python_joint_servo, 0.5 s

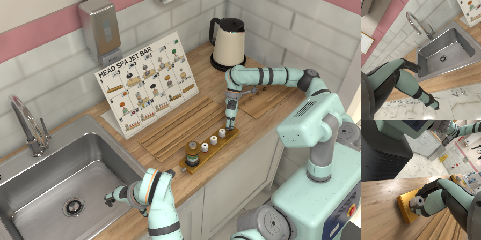R joints 90 58 -63 92 155 -97 -38, 485 -109 52, 0 -1 -100, -49 87 0, 21, tips 13 22 104, 20 55 106, 6 56 105. L joints 133 125 -77 115 136 -125 83, 356 479 272, 0 1 -100, -91 -42 -1, 81, tips 13 10 103, 18 -89 104, 3 -90 105. Torso joints 179. Base. Camera -88 690 1118, 50 -46 -73, -68 -73 -1
right.servo_j([1.564, 1.005, -1.104, 1.602, 2.700, -1.687, -0.655])
right.gripper.move(0.021)
right.move_thumb(0.013, 0.022, 0.104)
right.move_index(0.020, 0.055, 0.106)
right.move_middle(0.006, 0.056, 0.105)
left.servo_j([2.315, 2.179, -1.337, 1.999, 2.379, -2.182, 1.453])
left.gripper.move(0.081)
left.move_thumb(0.013, 0.010, 0.103)
left.move_index(0.018, -0.089, 0.104)
left.move_middle(0.003, -0.090, 0.105)
torso.move(0.179)
base.move(0.000, 0.000, 0.000)

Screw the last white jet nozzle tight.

right.servo_j([1.623, 1.248, -1.237, 2.012, 2.012, -1.051, 0.255])
right.gripper.move(0.004)
right.move_thumb(0.014, 0.036, 0.100)
right.move_index(0.019, 0.047, 0.103)
right.move_middle(0.005, 0.049, 0.102)
left.servo_j([2.315, 2.177, -1.337, 1.997, 2.378, -2.182, 1.453])
